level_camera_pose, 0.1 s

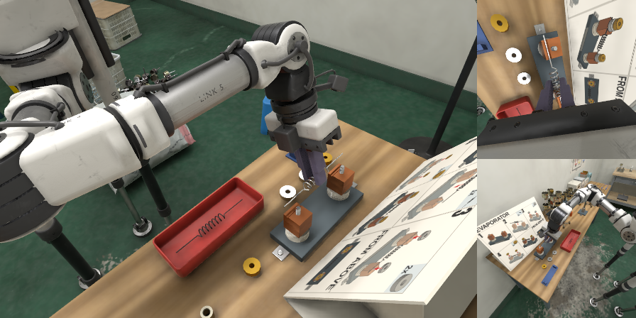R 88 422 378, 23 95 -23, 65 -32 -68, 14. Camera 527, -7 70 71, 99 10 0
R522606344523595477565468432014

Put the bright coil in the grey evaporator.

R522606343523594477565467432009
